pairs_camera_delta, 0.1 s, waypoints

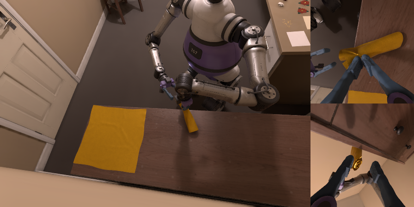R 122 -46 1019, 45 77 -46, 88 -32 34, 40. L 154 17 879, 17 46 87, 32 81 -49, 0. Camera 1688, -17 -47 -87

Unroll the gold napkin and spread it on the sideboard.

R: position x=+5 y=+4 z=-3 rotation rx=+2.5 ry=+5.9 rz=-0.2 grip=-8 | L: position x=+0 y=+0 z=+0 rotation rx=-0.6 ry=-0.5 rz=-0.3 grip=-1
